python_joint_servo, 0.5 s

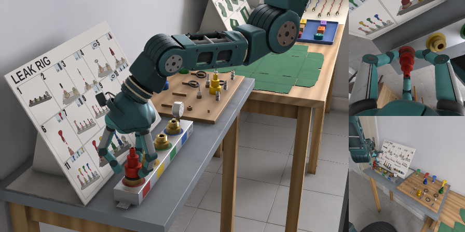R joints -38 17 79 -12 -57 -162, 459 269 56, 0 0 -100, -92 -38 0, 42, tips 0 -29 152, 26 15 152, -25 15 153. Torso joints 842. Base. Camera 262 1167 605, 11 -90 -43, -99 -12 0
arm.servo_j([-0.659, 0.290, 1.373, -0.207, -0.989, -2.822])
arm.gripper.move(0.042)
arm.move_thumb(0.000, -0.029, 0.152)
arm.move_index(0.026, 0.015, 0.152)
arm.move_middle(-0.025, 0.015, 0.153)
torso.move(0.842)
base.move(0.000, 0.000, 0.000)

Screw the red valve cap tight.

arm.servo_j([-0.660, 0.285, 1.375, -0.210, -0.989, -2.817])
arm.gripper.move(0.043)
arm.move_middle(-0.026, 0.014, 0.153)
